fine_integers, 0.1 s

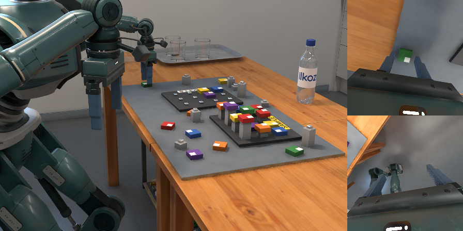R 355 -324 974, 0 0 -100, 0 -100 0, 110. L 189 583 779, 0 0 -100, 57 -82 0, 52. Base. Camera 678 -1183 1308, -20 92 -35, 98 21 0
35490,-32417,97367,-31416,1,-1,11000,18889,58298,77924,29950,9468,22,5212,0,0,0

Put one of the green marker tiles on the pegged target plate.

35490,-32412,97372,-31416,0,-3,11000,18852,58290,76856,29919,9550,38,5212,12,15,1
